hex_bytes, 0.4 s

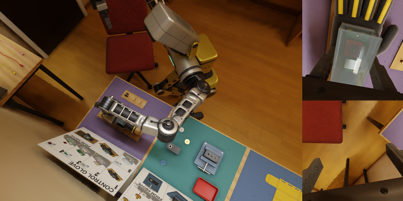R -285 648 723, 0 100 0, 32 0 -95, 110. L -253 898 250, 0 100 0, 53 0 85, 55. Base. Camera 1778, -7 93 36, 100 8 0

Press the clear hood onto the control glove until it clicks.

8008008008008008000007F07F7826800800800963800800800
